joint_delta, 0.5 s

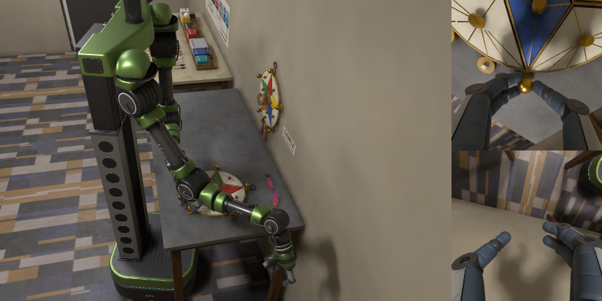R joints 30 31 69 -18 -63 -152, 618 -562 904, 0 0 -100, -58 82 0, 46, tips 0 -32 146, 12 31 146, -12 31 147. L joints -75 4 97 -26 -70 -137, 245 -213 839, 0 0 -100, 82 -57 0, 14, tips 0 16 145, 12 -15 146, -12 -15 146. Torso joints 668. Base. Camera 416 -1319 2110, -2 77 -64, 100 5 4

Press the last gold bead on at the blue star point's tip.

R500500499500500500499t500501500i500499500m500499500 L500500484497514508486t500488496i500511496m500511496
